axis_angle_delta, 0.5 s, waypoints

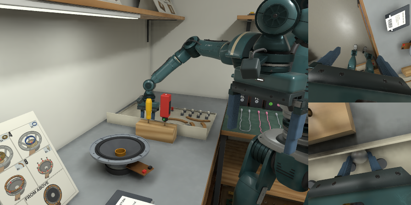R 208 -669 23, 11 8 -99, 58 -81 0, 46. L 457 120 335, 0 0 -100, 0 -100 0, 110. Base. Camera 852 353 524, -53 -79 -30, -83 55 2

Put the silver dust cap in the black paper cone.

right position: 0.1 -1.1 7.2; rotation: -0.46 -0.88 -0.13 0.1; gripper: 4.1
left position: 0.0 0.0 0.0
base: 0.0 0.0 0.0
